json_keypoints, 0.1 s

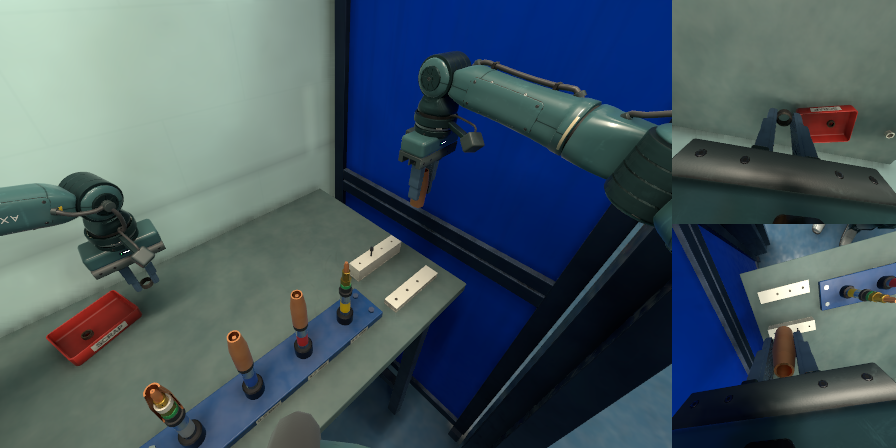R 597 -230 267, -1 1 -100, -58 82 1, 27. L 538 318 135, 8 5 -100, -57 82 -1, 20. Base. Camera 114 -9 597, 77 -9 -64, -11 -99 0
{"right": {"points": [597.8, -230.6, 386.8, 610.7, -249.1, 266.6, 583.6, -210.8, 266.9]}, "left": {"points": [528.6, 312.2, 254.5, 526.8, 334.5, 135.0, 549.8, 301.7, 135.2]}, "base": [0.0, 0.0, 0.000]}

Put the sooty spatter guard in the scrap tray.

{"right": {"points": [597.8, -230.7, 387.1, 607.0, -244.1, 267.0, 587.2, -216.1, 267.3]}, "left": {"points": [534.1, 363.4, 233.5, 535.5, 385.0, 114.2, 555.8, 356.3, 114.4]}, "base": [-0.1, -0.1, 0.000]}
